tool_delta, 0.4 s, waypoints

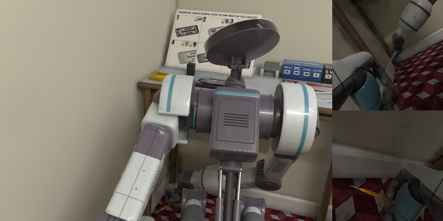R 72 1225 1656, -1 100 0, -53 0 85, 0, tips 24 46 133, 28 68 135, 9 56 79. L -37 1077 1230, 8 88 47, -13 48 -87, 3, tips 24 -41 133, 27 -75 135, 9 -54 93. Base. Camera 1254, 1 37 93, 100 -3 0

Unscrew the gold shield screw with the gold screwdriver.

R500499498500500500500t501504498i501497498m500499501 L500500500500500500501t500500500i500500500m500500499 B500500500
